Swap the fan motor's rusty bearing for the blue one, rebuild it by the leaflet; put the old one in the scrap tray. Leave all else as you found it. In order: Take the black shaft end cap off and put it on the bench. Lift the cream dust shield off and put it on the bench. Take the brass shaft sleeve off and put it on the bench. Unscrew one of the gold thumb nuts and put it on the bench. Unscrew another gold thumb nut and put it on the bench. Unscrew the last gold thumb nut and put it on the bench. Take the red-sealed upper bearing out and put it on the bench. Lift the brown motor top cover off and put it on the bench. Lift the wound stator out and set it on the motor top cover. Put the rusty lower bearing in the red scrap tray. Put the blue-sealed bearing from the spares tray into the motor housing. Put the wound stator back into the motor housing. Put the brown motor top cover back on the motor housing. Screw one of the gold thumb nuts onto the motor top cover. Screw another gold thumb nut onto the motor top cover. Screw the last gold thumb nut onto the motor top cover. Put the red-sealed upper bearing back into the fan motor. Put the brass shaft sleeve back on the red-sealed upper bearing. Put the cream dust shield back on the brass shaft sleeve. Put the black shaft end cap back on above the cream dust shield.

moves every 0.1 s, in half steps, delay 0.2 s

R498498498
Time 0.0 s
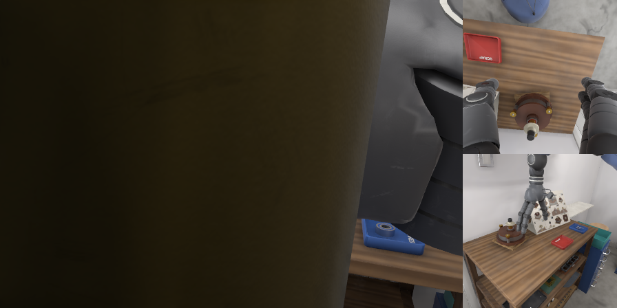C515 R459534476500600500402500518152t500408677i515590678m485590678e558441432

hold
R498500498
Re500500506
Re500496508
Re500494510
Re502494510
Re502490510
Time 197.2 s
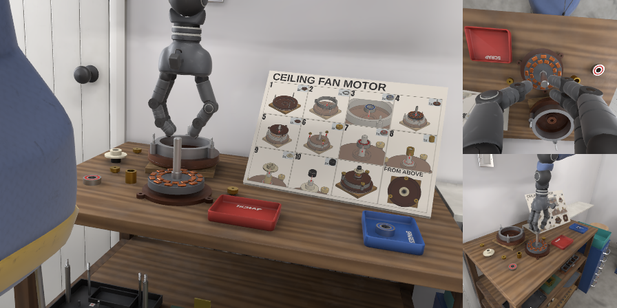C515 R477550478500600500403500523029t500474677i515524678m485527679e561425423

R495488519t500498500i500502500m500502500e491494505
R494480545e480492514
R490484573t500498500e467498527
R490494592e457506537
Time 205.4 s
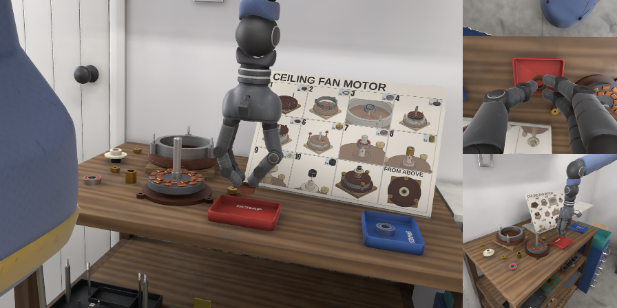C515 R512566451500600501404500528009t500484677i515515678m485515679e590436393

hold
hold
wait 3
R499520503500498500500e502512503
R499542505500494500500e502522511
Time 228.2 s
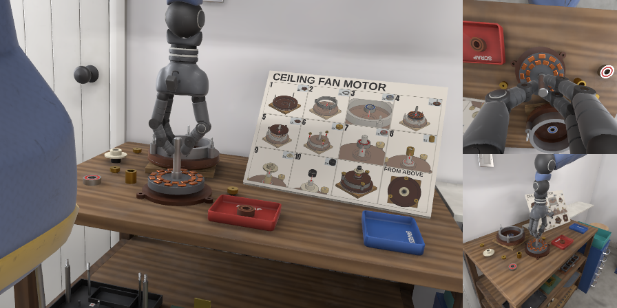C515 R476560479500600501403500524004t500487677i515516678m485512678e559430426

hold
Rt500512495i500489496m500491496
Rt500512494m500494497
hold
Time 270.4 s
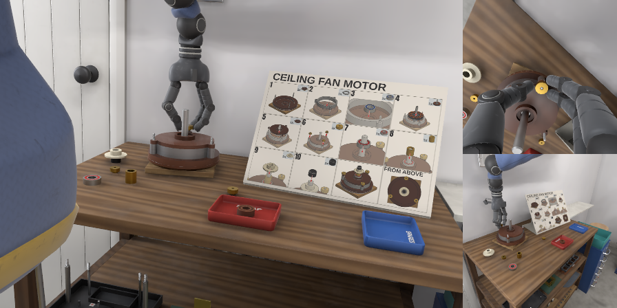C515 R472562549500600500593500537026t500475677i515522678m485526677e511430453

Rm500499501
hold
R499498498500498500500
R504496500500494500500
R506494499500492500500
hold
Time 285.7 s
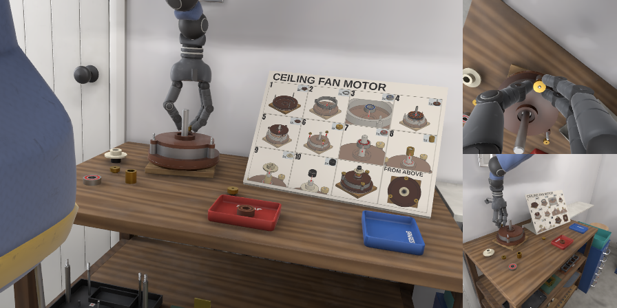C515 R473562549500600500599500511015t500476676i515513679m485515679e503421452

R496498498500612500500i500491496m500487495
R496498498500610500500
R497498499500610500500t500510496
R497498499500610500500
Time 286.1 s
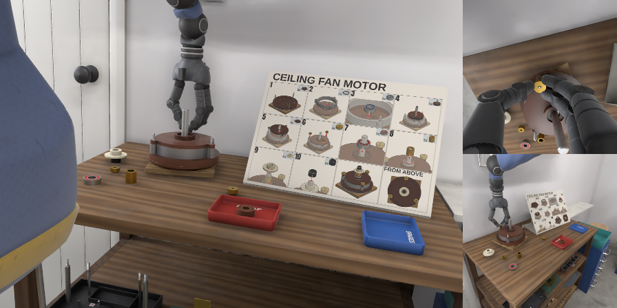C515 R473562549500600500581500441012t500479676i515512677m485513679e510428452

R497498499499608498500
R497498499499604498500
R497498499500604500500
R497498499500604500500
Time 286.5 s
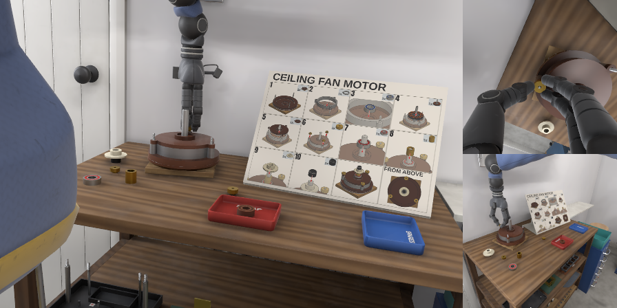C515 R474562549500600500512500401011t500479676i515512677m485513678e516437453

R497498499500604500500
R497498499500604500500e503536505
R497496499500602500500
R497498499500600500500
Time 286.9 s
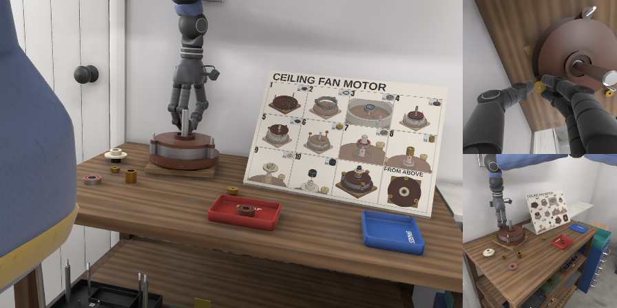C515 R474562549500600500438500422011t500479676i515512677m485513678e520447454

R498498501500600500500
R498496501499600498500
R499496498499600498500
R499498498500600500500e499526503
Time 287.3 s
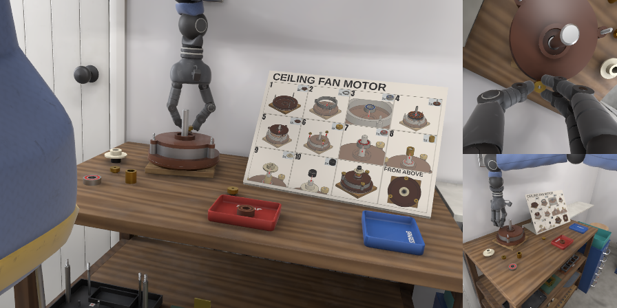C515 R474562549500600500400500495011t500478676i515512677m485513678e523455454

R499498498500598500500
R499496498502598499500
R499496498500596500500i500493498
R499498498500594500500e490516506
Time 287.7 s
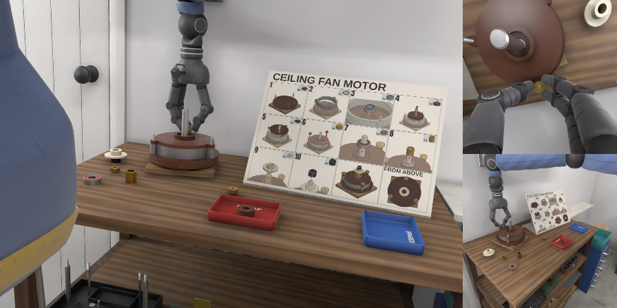C515 R473562549500600500418500558011t500478676i515512677m485512678e523459454

R499496498500594500500e493504504
R498496497500594500500e492504502
R498498497500594500500t500506498i500496498m500493497e489504504
R498496497500594500500t500501500i500499500m500499500e490504503
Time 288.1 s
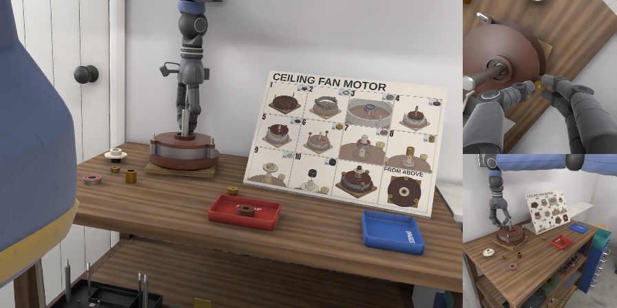C515 R473562549500600500478500597011t500478676i515512678m485512678e524462454

R496496498500584500500t500498500i500501500m500501500e491500505
R498498497500520500500t500497500i500502500m500502500e489484504
R498498497500444500500t500496500i500504500m500503500
R498498497502410499500t500494500i500508499m500508499
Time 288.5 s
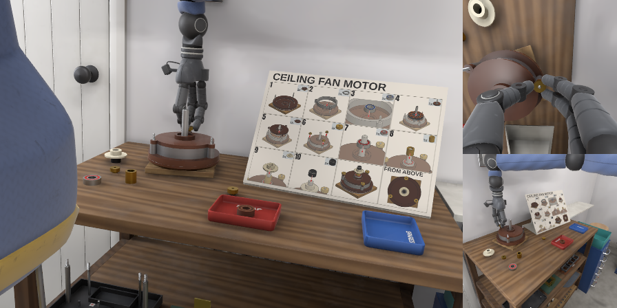C515 R473562549500600500538500592015t500477676i515513678m485515679e524461454

R497494499502402499500t500497500i500511499m500512499
R497496499500402500500i500509500e480472505
R496496498500402500500t500502500i500505500m500504500
R499496498500400500500t500502501i500501501
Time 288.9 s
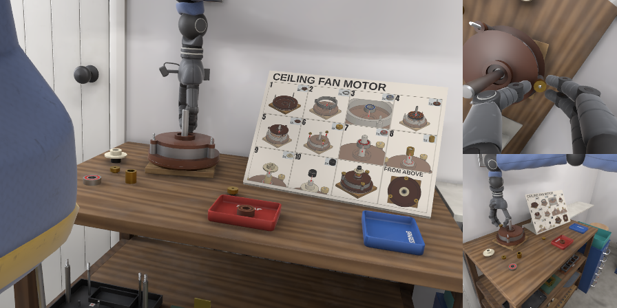C515 R473562549500600500464500593030t500472676i515524677m485525678e522453454

R499496498500400500500
R497498499500400500500e479474503
R499496498500398500500
R496496498500398500500
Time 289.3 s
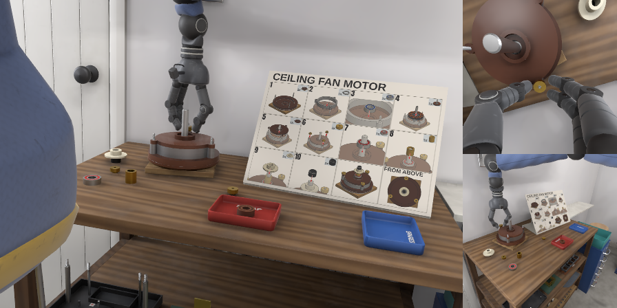C515 R474562549500600500414500550029t500474677i515525678m485525678e521449454

R496496498502398499500
R499498498502398499500e473466502
R499496498500398500500
R496496498500396500500
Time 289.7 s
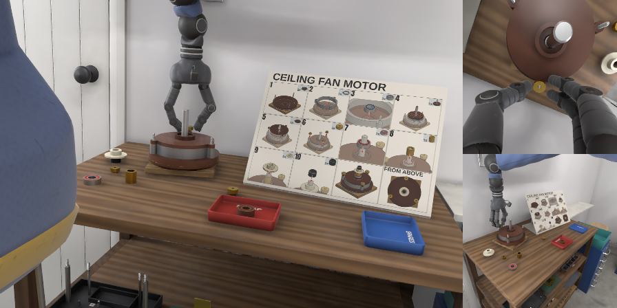C515 R474562549500600500403500474029t500474677i515525678m485525678e518441454

R497496499500394500500
R499496498500394500500e465466500
R498496497500392500500
R496496498502390499500
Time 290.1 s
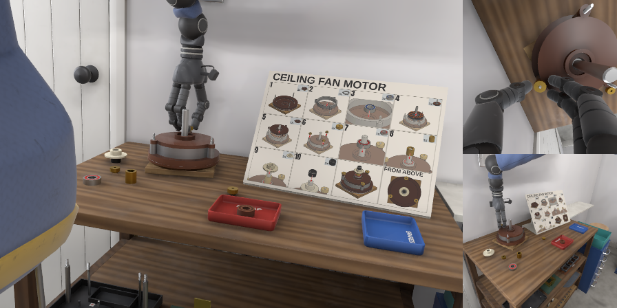C515 R474562549500600500461500408029t500474677i515525678m485525678e510430453

R497496499502388499500
R499498498500392500500
R499496498500396500500
R499496498501398502500e479488501
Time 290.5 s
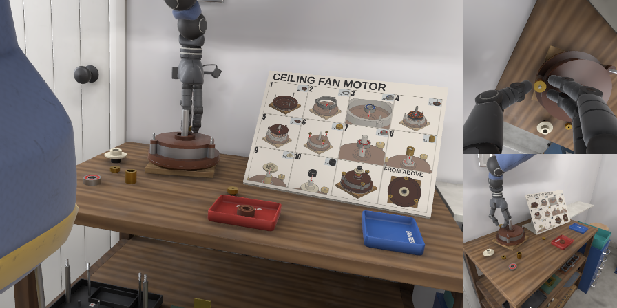C515 R473562549500600500543500410029t500474677i515525678m485525678e502421452

R499496498501404502500t500502500i500498500m500499501e493504504
R499498498500408500500t500506500i500494500m500496501e499512505
R497498499500406500500m500495500e499514505
R497498499500406500500t500506500i500494500m500494500e499512505
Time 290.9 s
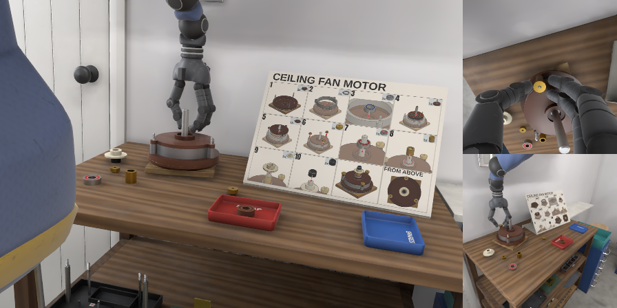C515 R474562549500600500593500464025t500476677i515523678m485524679e500419452

R498498497500408500500t500500499i500494500m500494500e499512505
R498496497500412500500t500499499i500494500m500494500e498510504
R499496498500444500500i500494499m500494499
R499496498500480500500i500499500m500494500
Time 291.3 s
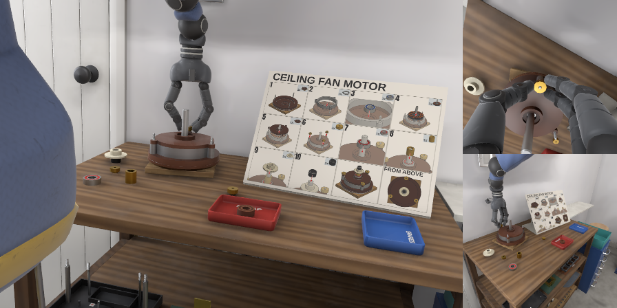C515 R473562549500600500594500533017t500477677i515516679m485517679e500419452

Rm500494500
R496498498t500505499i500496499m500497499
Rt500510497i500492497m500495497
Rm500494497
R496498498t500510497i500492497m500493497
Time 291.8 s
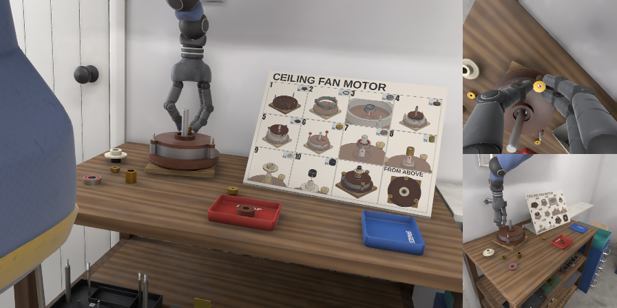C515 R474562549500600500591500541016t500476677i515515679m485514679e499418451

Rt500509497
hold
R496498498
hold
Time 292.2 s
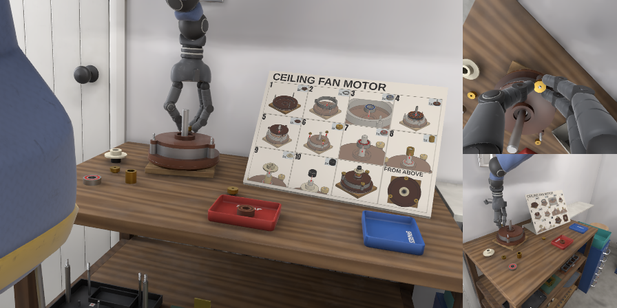C515 R473562549500600500591500541013t500478676i515513678m485514678e499418451

hold
R496498498500548500500t500509497i500491497m500491497
R496498498500596500500t500511496m500490496
R499498498500612500500t500511496i500489496m500489495
R496498498500614500500
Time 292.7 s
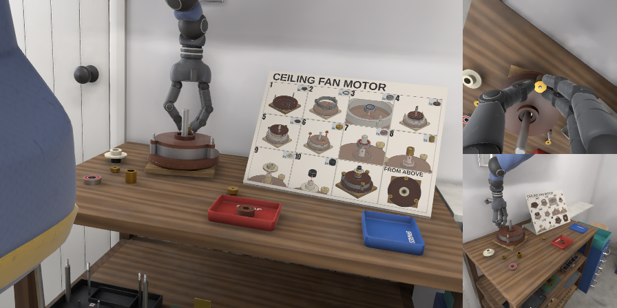C515 R473562549500600500598500517012t500479676i515514678m485514678e501420452

R496496498500612500500
R496498498499610498500m500490496
R496498498499608498500
R497496499500608500500
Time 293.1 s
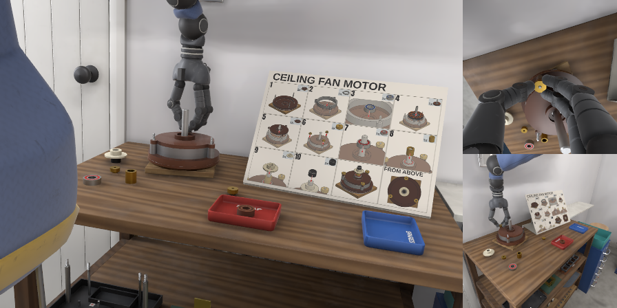C515 R473562549499600500578501438012t500479676i515513678m485513678e510428452

R496498498500606500500
R496498498500606500500
R496496498500604500500
R496498498500602500500
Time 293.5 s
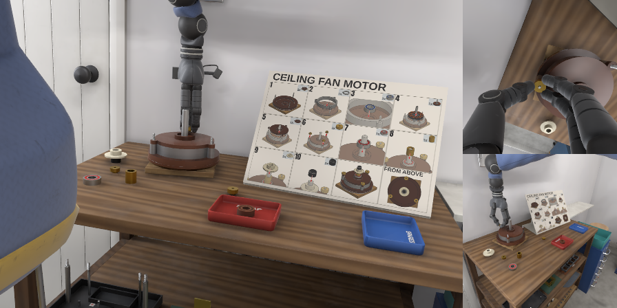C515 R473562549500600500498500400012t500479676i515513678m485513678e518440453

R496498498500602500500e504540507
R496496498500604500500
R497496499500604500500
R497498499500602500500
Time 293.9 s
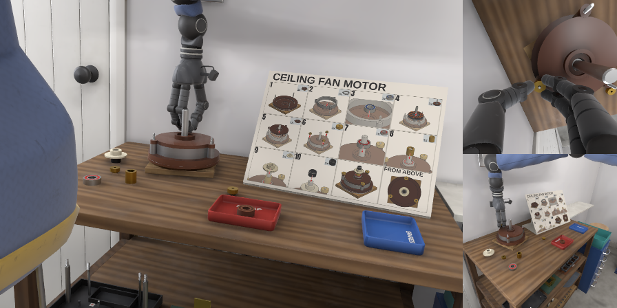C515 R473562549500600501428501431012t500478676i515512678m485513678e521448454

R499496498500600500500e499532505
R498496497500598500500
R496496498500598500500
R497496499500598500500
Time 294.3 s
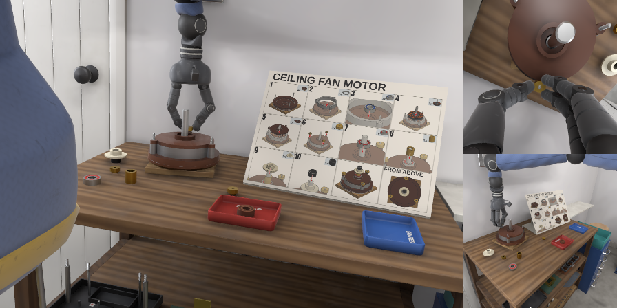C515 R473562549500600501400500491012t500478676i515512678m485513678e523453454

R498496497500596500500
R498498497500596500500e498528504
R496498498500596500500
R496496498500594500500e490510503
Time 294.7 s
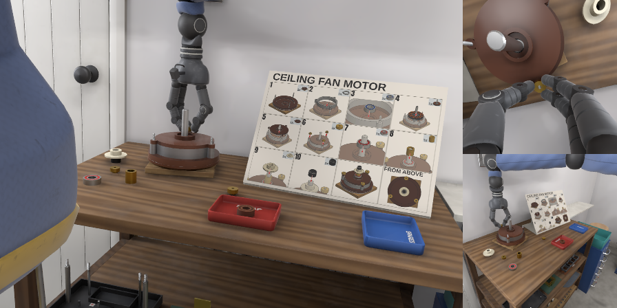C515 R473562549500600500427500568011t500479676i515512678m485513678e524461454

R498498497500594500500e492502502
R496496498500594500500e490504503
R496496498500594500500t500506498i500495498m500495498e495508503
R496496498500594500500t500499500i500499500m500499500e497510502
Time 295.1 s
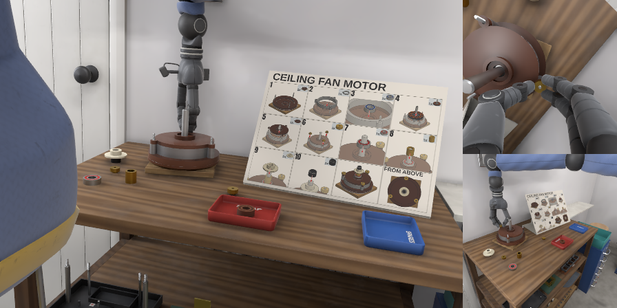C515 R473562549500600500481500598011t500479676i515512678m485513678e524462454

R496498498500574500500t500498500i500501500m500501500e492494502
R496496498500504500500t500497500i500502500m500502500e488480503
R496496498500434500500t500496500i500504500m500503500e488476503
R499496498500406500500t500494500i500510499m500509499
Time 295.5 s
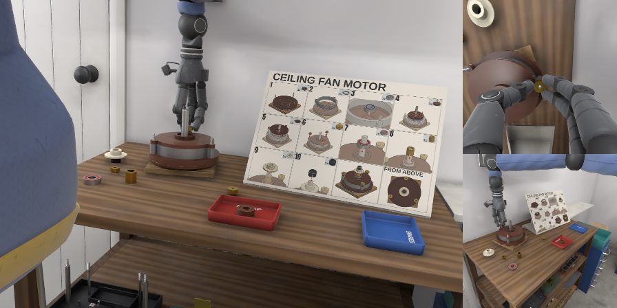C515 R473562549500600500532500595016t500477676i515514678m485516678e523459454

R499496498500402500500t500498500m500510499
R499496498500402500500t500501500i500507500m500509500e488474500
R497498499500402500500t500502500m500503500
R497496499500402500500
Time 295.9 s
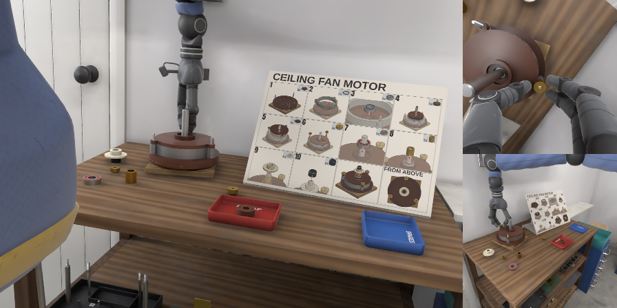C515 R473562549500600500469500595028t500472676i515523678m485524677e523455454

R499496498500402500500m500499500
R499496498502398499500e484468500
R498496497502396499500
R496496498500398500500
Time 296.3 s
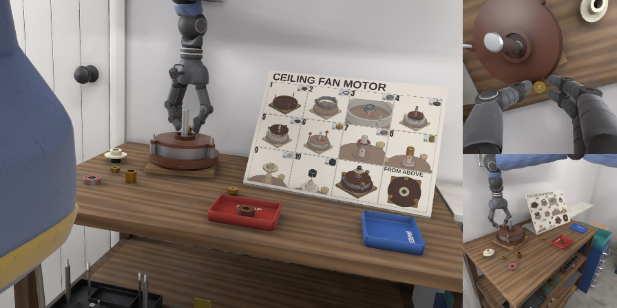C515 R473562549500600500412500547028t500474676i515524678m485525678e521449454

R497498499500398500500
R499498498500398500500e473468502
R499496498500396500500
R498496497500394500500
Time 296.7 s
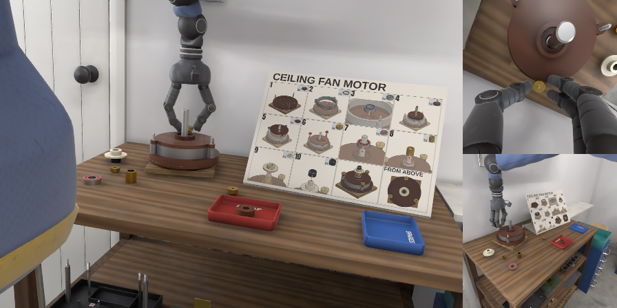C515 R473563549500600500408500461028t500474676i515524678m485525678e516438453

R496496498500396500500
R497496499502394499500e465464500
R497498499502392499500
R499496498500390500500
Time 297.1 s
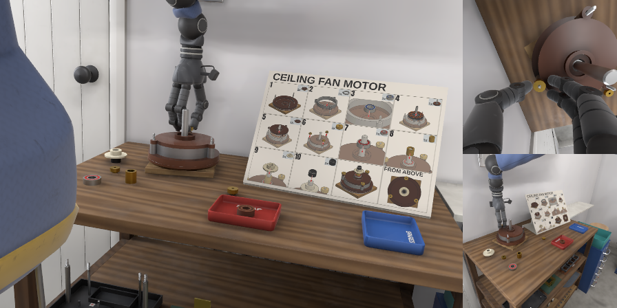C515 R473563549500600500465500406028t500474676i515524678m485525678e510429453

R498498497500390500500
R497496499500392500500
R499496498500394500500
R499496498501400502500e478490502
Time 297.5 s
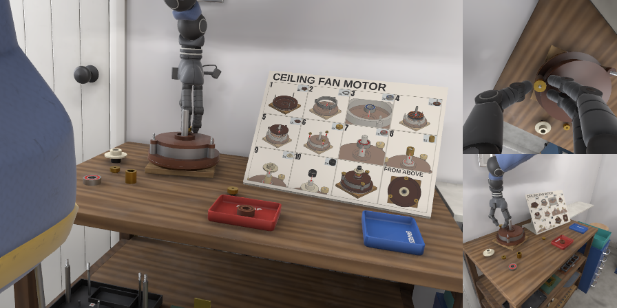C515 R473562549500600500547499412028t500474676i515524678m485525678e502421452

R497496499501406502500t500503500i500497500m500498500e497504502
R499496498500408500500t500505500i500495500m500496500e500512504
R498498497500408500500e500512504
R496498498500406500500t500505500i500495500m500496500e500512504
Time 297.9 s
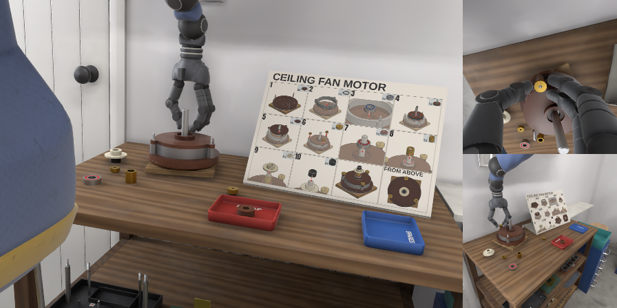C515 R473562549500600500594500467024t500477676i515522678m485523678e499419452

R497498499500406500500t500499500i500495500m500496500e499514505
R499498498500416500500t500499500i500495500m500496500e499512505
R499496498500452500500i500495500m500496501
R499496498502484499500i500495500m500496500
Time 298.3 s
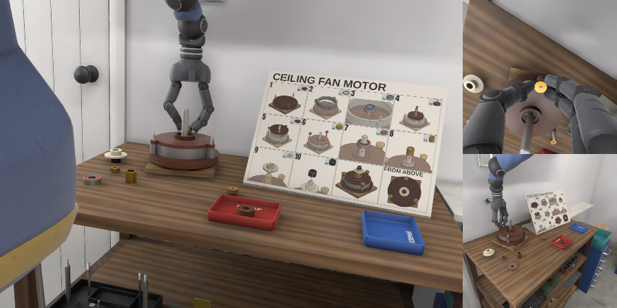C515 R473562549500600500594500535018t500477677i515517678m485519678e500419452

Ri500501500m500495500
Ri500501500m500495500
R496498498500512500500i500498499m500499500
R496498498500554500500t500505498i500494498m500497498
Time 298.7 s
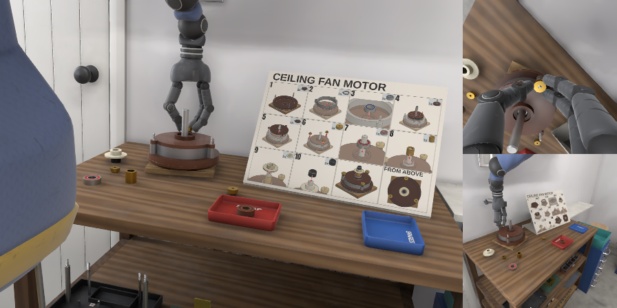C515 R473562549500600500591500542016t500477677i515515678m485515679e500418451

R496498498500594500500t500509497i500492497m500494497
R497498499500610500500t500511496i500491496m500492496
R496498498500614500500i500490496m500491496
R496496498500612500500t500511496i500489496m500490496
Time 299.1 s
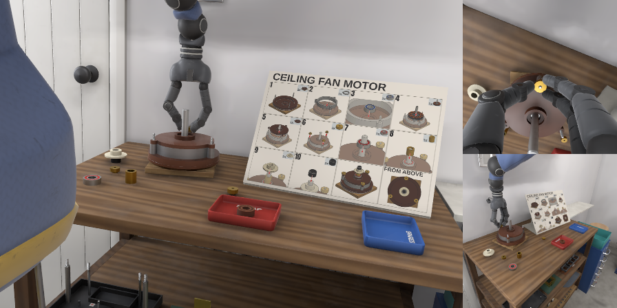C515 R473562549500600500600500494013t500479676i515514678m485515678e504422452

R496496498500608500500
R496496498500608500500m500491497
R496496498500608500500
R496496498500606500500
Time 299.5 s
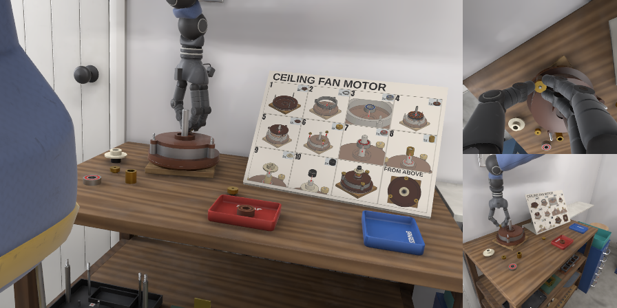C515 R473562549500600500554500416012t500480676i515513678m485514678e514433453

R496496498498604501500
R496496498498604501500
R496498498500602500500e504540507
R496496498500600500500
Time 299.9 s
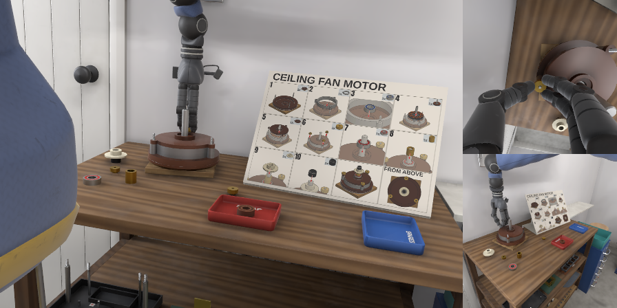C515 R474562549499600500476500403012t500479676i515513678m485514678e519443454

R495496496500602500500
R496498498500602500500
R496498498500600500500
R496496498500598500500e495532508
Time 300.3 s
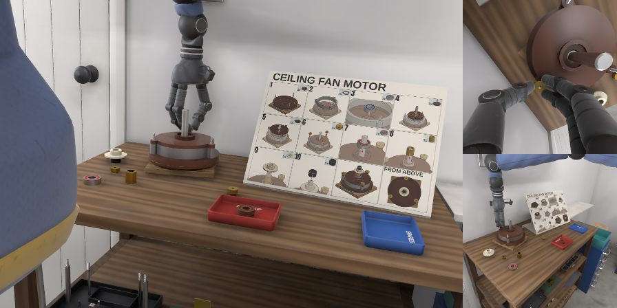C515 R474562549500600501415500448011t500479676i515512678m485514678e522450454

R496496498500598500500
R496496498500598500500
R496498498498598501500
R496496498500598500500
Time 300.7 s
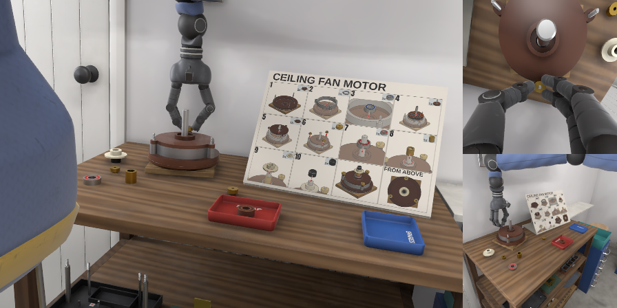C515 R474562549500600501402500520011t500479676i515512678m485514678e524457454

R496496498500596500500e493524504
R496498498500594500500
R496496498500594500500e493516504
R496496498500594500500e495506503
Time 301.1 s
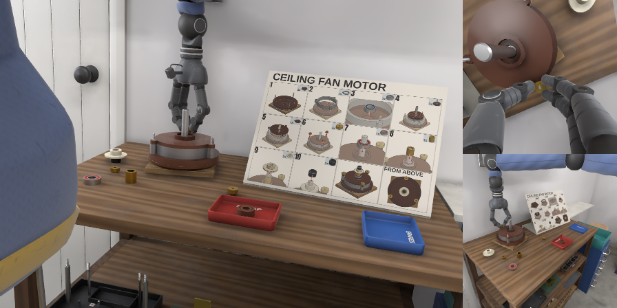C515 R473562549500600500442500581011t500479676i515512678m485514678e524462454

R496498498500594500500e490500503
R496498498500594500500i500492497e490502503
R496496498500594500500t500510496i500494497m500493497e495510503
R499496498500582500500t500511496i500492497m500490496e497508502
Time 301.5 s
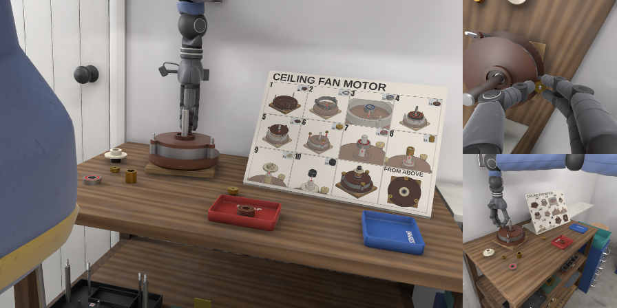C515 R473563549500600500500500600012t500479676i515512677m485515678e524462454

R501500497502546499500i500495498m500487495
R501500497502514499500m500486495
Rm500485495
R499498498
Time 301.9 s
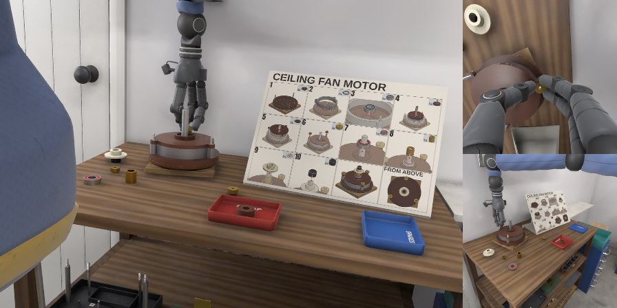C515 R473562549500600500546500589009t500481675i515508676m485517679e524462454

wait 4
Ri500498500
Rt500504499i500499500m500493498
Rt500499500i500501500m500501500
Rt500498500i500502500m500502500
Rt500497500i500503500m500503500
Rt500497500i500505500m500503500
Rt500491500i500516501m500509499
Rt500493501i500520502
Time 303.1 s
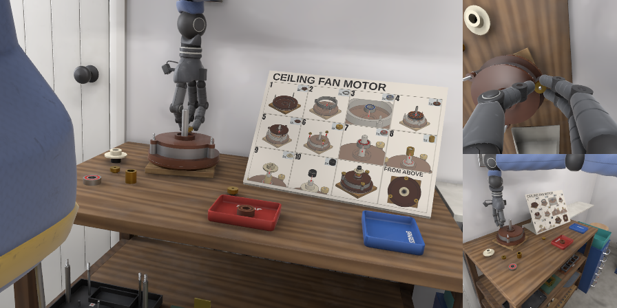C515 R473562549500600500546500589013t500479676i515509676m485519679e524462454

Rt500497501i500517502m500505499
R496496498i500507502
Rt500500501i500501501
R496482498500492500500t500499500e494488501
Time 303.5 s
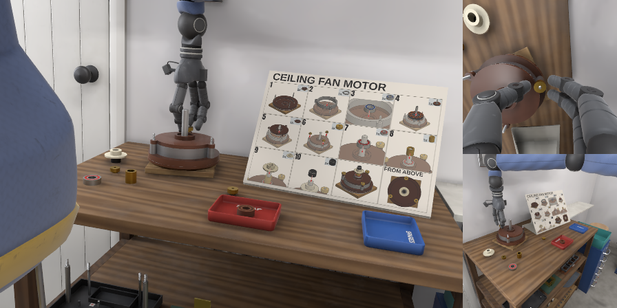C515 R473562549500600500546500589033t500471676i515526677m485527678e524462454

R496460498500482500500e488456500
R496442498500456500500e487440498
R492438495500422500500e486446499
R489440490499404498500e488448496
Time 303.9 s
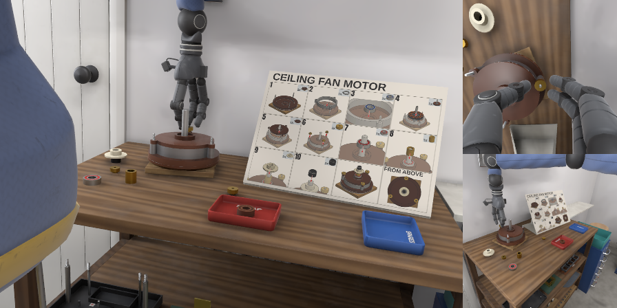C515 R473557549500600500537500593034t500471677i515528678m485527678e524454454

R485450483499398498500e488452496
R477456477500394500500e493450492
R466462467500392500500e495452491
R458470457499390498500e492454491
